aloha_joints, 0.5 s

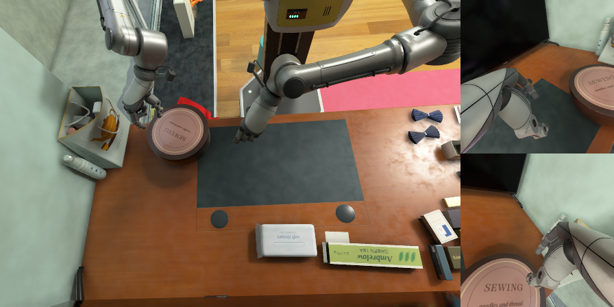R joints 95 114 -98 116 -114 64 -94, 492 -556 189, 16 7 -99, 59 -81 4, 28, tips 14 20 134, 17 81 135, 7 47 81, -10 44 71. L joints 102 19 -84 85 -109 48 -98, 537 -268 165, -14 -33 -93, -91 41 -1, 37, tips 13 -14 134, 16 -88 135, 7 -47 80, -11 -43 72. Torso joints 608. Camera 882 -266 856, -36 -5 -93, 3 100 -7
[1.779, 0.326, -1.463, 1.484, -1.905, 0.838, -1.702, 0.36, 0.013, -0.014, 0.134, 0.016, -0.088, 0.135, 0.007, -0.047, 0.080, -0.011, -0.043, 0.072, 1.654, 1.985, -1.714, 2.017, -1.993, 1.119, -1.639, 0.27, 0.014, 0.020, 0.134, 0.017, 0.081, 0.135, 0.007, 0.047, 0.081, -0.010, 0.044, 0.071, 0.608]

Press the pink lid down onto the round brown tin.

[1.792, 0.567, -1.477, 1.685, -1.839, 0.887, -1.803, 0.36, 0.012, -0.014, 0.134, 0.016, -0.088, 0.135, 0.007, -0.047, 0.080, -0.011, -0.043, 0.072, 1.702, 1.895, -1.635, 1.939, -1.865, 1.216, -1.843, 0.27, 0.014, 0.019, 0.134, 0.016, 0.081, 0.135, 0.006, 0.047, 0.080, -0.011, 0.044, 0.072, 0.608]
